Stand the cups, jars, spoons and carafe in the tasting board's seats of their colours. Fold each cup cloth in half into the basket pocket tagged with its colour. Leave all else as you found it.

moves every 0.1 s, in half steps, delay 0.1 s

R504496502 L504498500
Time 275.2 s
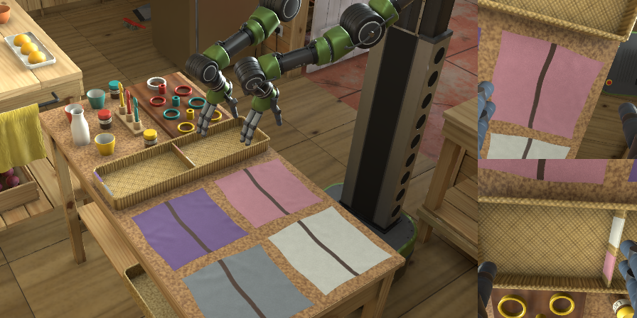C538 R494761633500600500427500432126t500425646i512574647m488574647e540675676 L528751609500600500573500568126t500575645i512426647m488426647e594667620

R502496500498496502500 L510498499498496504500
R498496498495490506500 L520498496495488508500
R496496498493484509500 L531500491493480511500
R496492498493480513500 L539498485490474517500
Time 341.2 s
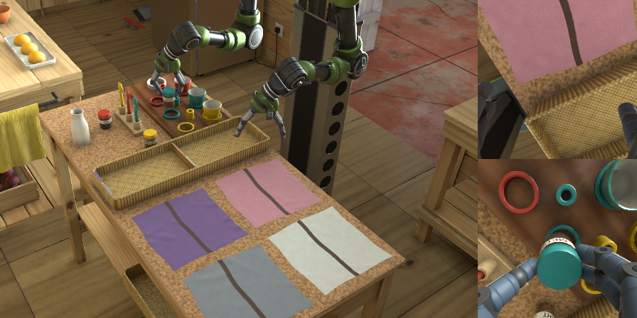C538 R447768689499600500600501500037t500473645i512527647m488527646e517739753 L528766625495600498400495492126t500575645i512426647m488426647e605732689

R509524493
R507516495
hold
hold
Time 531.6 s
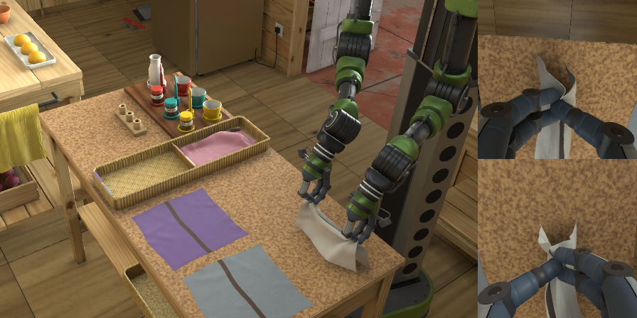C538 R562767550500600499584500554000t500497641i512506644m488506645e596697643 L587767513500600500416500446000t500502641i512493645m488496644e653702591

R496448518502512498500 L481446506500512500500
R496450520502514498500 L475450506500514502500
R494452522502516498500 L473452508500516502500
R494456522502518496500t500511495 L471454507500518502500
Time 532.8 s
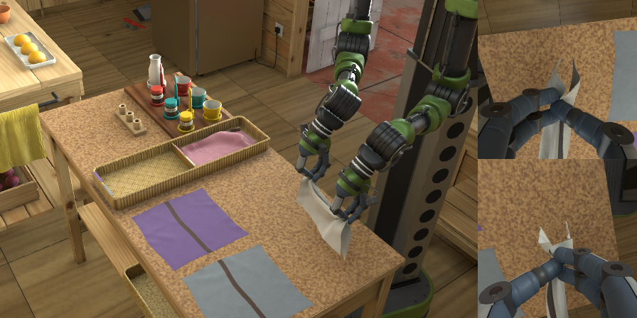C538 R560752556503600501592497539000t500497641i512505644m488506645e596698646 L578751515498600499408498461000t500502641i512493645m488496644e652702587

hold
Ri500488495 B500497500
B502488498
B504475495
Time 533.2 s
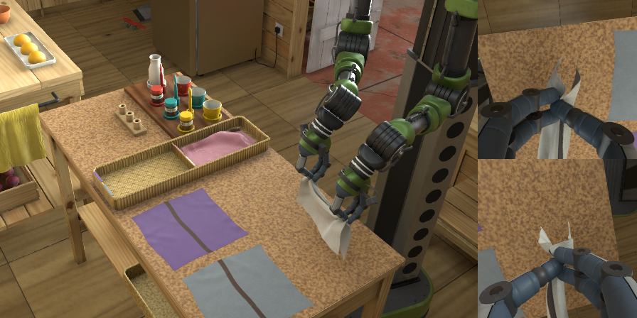C538 R560752557503600502592497539000t500497641i512505645m488506645e595698646 L578752515498600500408498461000t500502641i512493645m488496644e652702587

Rt500512494 B505462492
Rm500487494 B506451490
B507442489
B508438488
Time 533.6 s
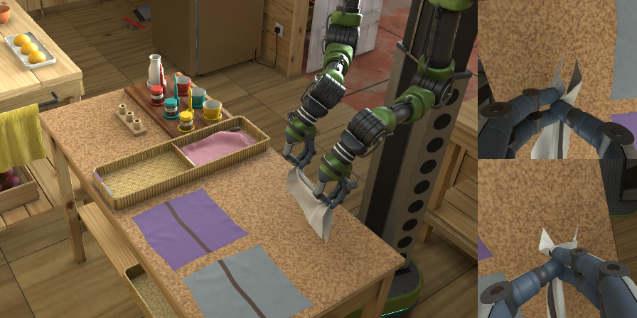C538 R550752575503600501593496536000t500498641i512503644m488506645e589699661 L567752533498600500407498463000t500502641i512493645m488496644e645702600

R502498500i500490495 B508439488
B508443489
B507450490
B505460492
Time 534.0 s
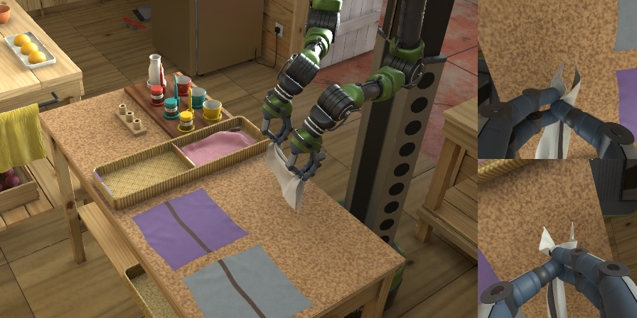C538 R536751602503600501594497533000t500498641i512503644m488506645e578698686 L552751559498600499406498466000t500502641i512493645m488496644e631702624

B503472494
B502486497
hold
hold
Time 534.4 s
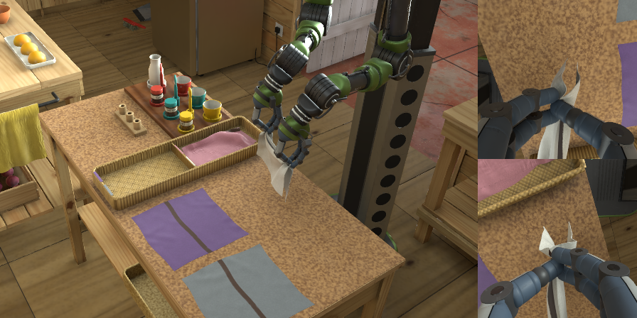C538 R531751613503600500595497532000t500498641i512503644m488506645e574698699 L546751570498600499405498468000t500502641i512493645m488496644e625702636

hold
hold
hold
hold
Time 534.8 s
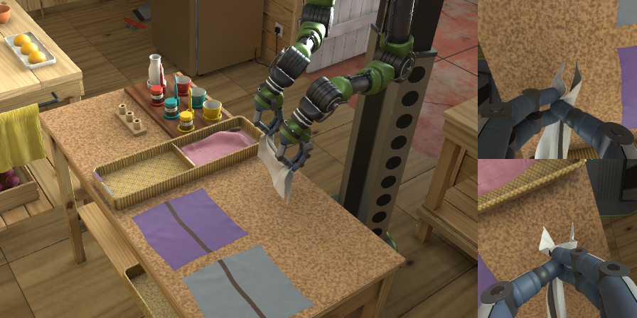C538 R532752610503600501595497532000t500498641i512503644m488506645e574698698 L547752568498600500405498468000t500502641i512493645m488496644e625702635

hold
hold
hold
hold
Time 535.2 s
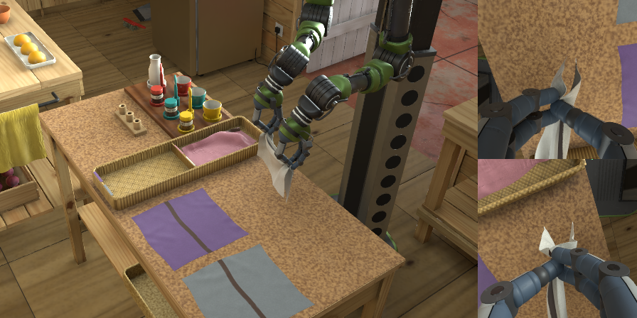C538 R532751612503600501595497532000t500498641i512503644m488506645e573698698 L546751569498600500405498468000t500502641i512493645m488496644e625702635

hold
hold
hold
R501500510500508498500 L491498507500508500500
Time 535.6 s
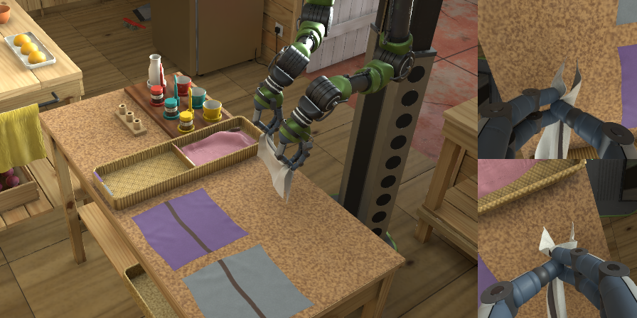C538 R532752611503600501595497532000t500498641i512503644m488506645e573698698 L546752569498600500405498468000t500502641i512493645m488496644e625702635

R503500514500514498500 L479498508500516502500
R504500520500522496500 L467500511500524502500
R504500524501528494500 L461502513500528502500
R504500526501534494500 L454502516500532502500
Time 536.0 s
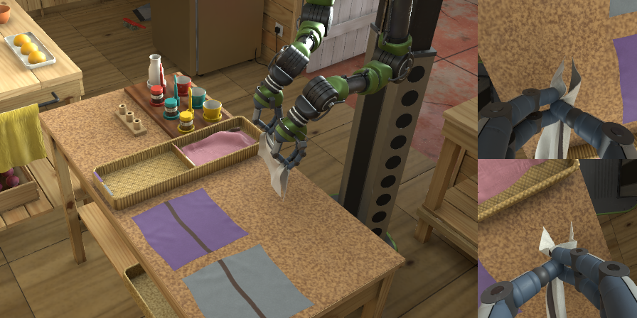C538 R532752613505600501597495524000t500498641i512503644m488506645e574699699 L543752570498600500403498476000t500502641i512493645m488496644e624703634

R505500529503536494500 L450500518500536504500
R505502529503538494500 L448498521500538504500
R505502529501540492500 L446498523500540504500
R506502527501540492500 L443498527500540504500
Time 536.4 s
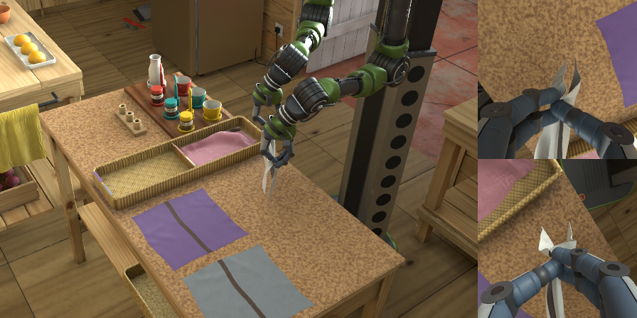C538 R533752617509600500600491504000t500498641i512503644m488506645e574699700 L535752572496600500400496495000t500502641i512493645m488496644e621704630

R506502525501540494500 L443500529500540504500
R506502525501540494500 L443502531500540504500
R506504525498542496500t500512494 L443504533500542504500
R506506523498544496500 L442506537500544504500
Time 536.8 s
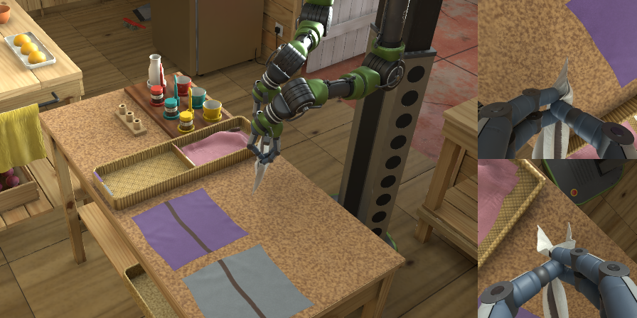C538 R533753621512599498598488482000t500498641i512503644m488506645e573699700 L526752577495600501402495518000t500502641i512493645m488496644e616704625

R506508523498546496500 L440506539500546504500
R506508521498546496500 L440508543500546504500
R506510519496546496500i500489495m500487494 L442510547502546504500
R505510516496544496500 L443512549500544504500
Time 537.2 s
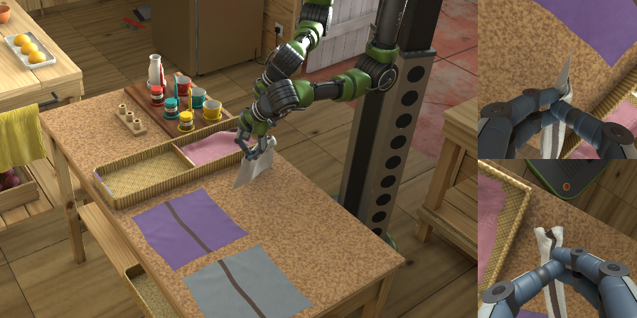C538 R534754624513599493590485459000t500499641i512503644m488504645e573699701 L516754583493600502409493541000t500502641i512493645m488496644e610704621

R503512516496542498500t500512494 L445514551502542502500
R499514516498538498500 L449514550502538502500
R498518518498534500500 L454514546502534502500
R496522518498530500500t500512493i500488494m500488494 L462520543502530504500
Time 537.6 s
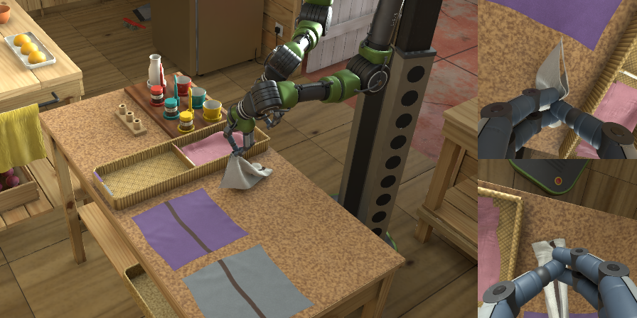C538 R534756626512599488578483440000t500500642i512503645m488503645e573700702 L507756591493600504421492561000t500501641i512493645m488496644e603704618

R496526518500526500500 L466524541502526504500
R494530518500522500500 L472530540502522502500
R492536517500518500500 L475534538502518502500
R490540519500516500500 L475538538502516502500
